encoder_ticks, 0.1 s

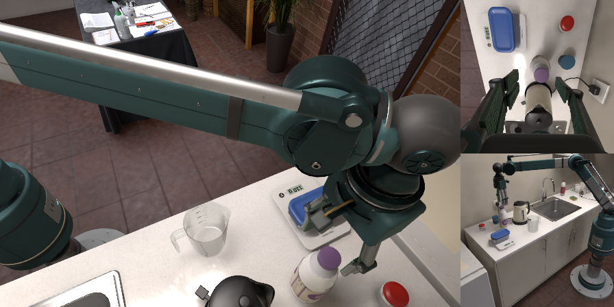R joints 40 43 95 0 90 -40, 827 -678 298, 0 0 -100, 0 -100 0, 90. Torso joints 171. Camera 566 -773 808, 27 58 -77, 91 -42 0
2508,2533,3125,2048,3074,1590,90,171

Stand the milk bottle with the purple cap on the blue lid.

2509,2538,3127,2049,3074,1589,84,171
